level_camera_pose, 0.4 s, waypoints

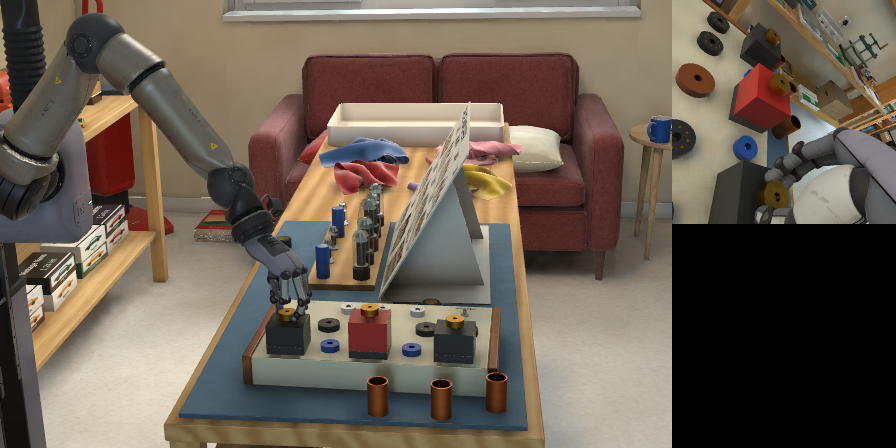R -86 606 1434, 0 100 -2, 73 -1 -68, 18, tips 10 24 104, 20 52 105, 6 57 105, -9 34 54. Base. Camera 718, -1 31 95, 100 3 0
R478651609500600498573499432018t500500500i500500500m500500500r500500500 B500500500

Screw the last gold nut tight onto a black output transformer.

R478651608499600498530498405003t507530487i498488496m499483492r500500497 B499501500
